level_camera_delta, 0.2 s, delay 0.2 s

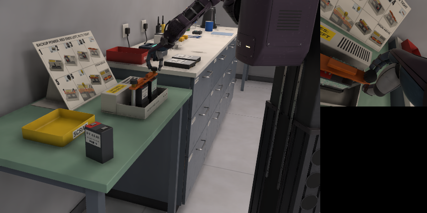R -11 336 1379, 0 100 -1, -81 1 58, 36, tips 13 15 104, 20 63 105, 5 63 105, -8 34 55, -18 32 50. Base. Camera 484, 1 35 94, 100 -4 0

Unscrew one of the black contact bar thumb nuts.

R498500501501523501501t500500500i500500500m500500500r500500500l500500500 B500500500
